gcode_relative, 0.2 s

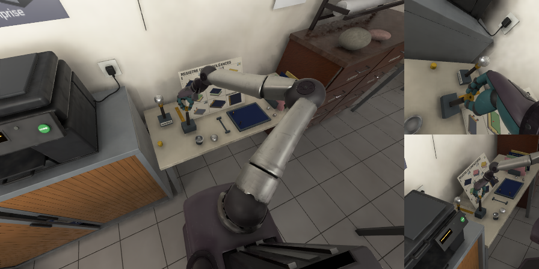R 590 77 191, 0 0 -100, 54 84 0, 15, tips 15 31 125, 24 59 126, 6 63 125, -11 43 56, -22 42 51. Camera 12 135 776, 55 -14 -82, -24 -97 0

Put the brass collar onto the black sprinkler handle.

G91 G1 X0.1 Y0.1 Z-1.5 A0.0 B0.0 C0.0 S0.1
